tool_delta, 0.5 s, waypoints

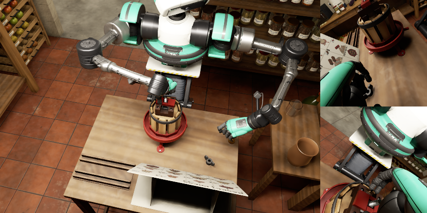R 10 868 684, 2 100 -1, 29 0 96, 44, tips 15 17 124, 24 76 126, 7 75 125, -10 41 58, -22 41 52. L 308 993 588, -1 99 14, 100 0 5, 31, tips 16 -15 108, 16 -78 110, 6 -44 74, -10 -40 66, -22 -39 60. Base. Camera 1146, 0 81 59, 100 0 0

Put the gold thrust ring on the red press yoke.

R619455495500501564503t500499500i500502500m500501500r500499507l500499505 L517546617510511445494t500499499i500501498m500500500l500500500 B500500500
